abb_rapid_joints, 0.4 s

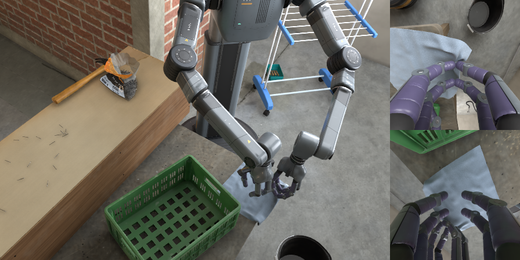R joints 78 27 -102 60 -91 69 25, 700 -108 89, 1 0 -100, -98 -18 -1, 28, tips 22 -24 176, 22 24 176, -22 23 176, -22 -24 176. L joints 58 23 -76 60 -111 61 75, 713 15 39, 18 -21 -96, 77 64 0, 0, tips 22 10 175, 22 -9 175, -22 -7 174, -22 7 174. Torso joints 762. Camera 1405 -593 1354, -62 19 -76, 22 97 7
T_ROB_R: MoveAbsJ [78.4,26.8,-102.1,60.4,-91.1,69.2,24.8], vmax, fine, tool0;
T_ROB_R: g_MoveTo 27.9;
T_ROB_R: Set_thumb [22.0,-23.5,176.0];
T_ROB_R: Set_index [22.1,23.6,175.8];
T_ROB_R: Set_middle [-22.1,23.2,175.6];
T_ROB_R: Set_ring [-22.1,-23.8,175.7];
T_ROB_L: MoveAbsJ [58.3,23.5,-76.0,60.4,-111.4,60.6,74.7], vmax, fine, tool0;
T_ROB_L: g_MoveTo 0.0;
T_ROB_L: Set_thumb [22.0,9.7,175.0];
T_ROB_L: Set_index [22.1,-8.6,174.7];
T_ROB_L: Set_middle [-22.1,-7.1,173.9];
T_ROB_L: Set_ring [-22.1,6.9,173.7];
Set_torso [762.3];

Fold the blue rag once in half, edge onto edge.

T_ROB_R: MoveAbsJ [80.0,33.3,-104.0,71.7,-92.0,68.5,47.1], vmax, fine, tool0;
T_ROB_R: g_MoveTo 28.3;
T_ROB_R: Set_thumb [22.0,-23.8,175.5];
T_ROB_R: Set_index [22.1,23.0,176.4];
T_ROB_R: Set_middle [-22.1,22.7,176.3];
T_ROB_R: Set_ring [-22.1,-23.0,176.4];
T_ROB_L: Set_thumb [21.9,-1.2,170.1];
T_ROB_L: Set_index [22.1,6.4,167.3];
T_ROB_L: Set_middle [-22.1,6.6,167.7];
T_ROB_L: Set_ring [-22.1,-6.2,167.6];
